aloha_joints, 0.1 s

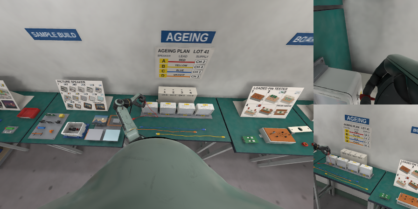R joints -30 23 73 -62 -83 15, 661 87 911, -3 -81 -59, 100 -6 4, 0, tips 22 42 128, 25 63 132, 9 54 75, -13 51 67. Torso joints 706. Base. Camera 102 -1 1676, 58 -1 -81, -2 -100 0
[-0.524, 0.397, 1.278, -1.083, -1.457, 0.270, 0.00, 0.022, 0.042, 0.128, 0.025, 0.063, 0.132, 0.009, 0.054, 0.075, -0.013, 0.051, 0.067, 0.706, 0.000, 0.000, 0.000]

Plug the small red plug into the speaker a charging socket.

[-0.524, 0.397, 1.274, -1.083, -1.456, 0.270, 0.00, 0.026, 0.057, 0.121, 0.028, 0.048, 0.122, 0.009, 0.054, 0.075, -0.013, 0.051, 0.067, 0.706, 0.000, 0.000, 0.000]
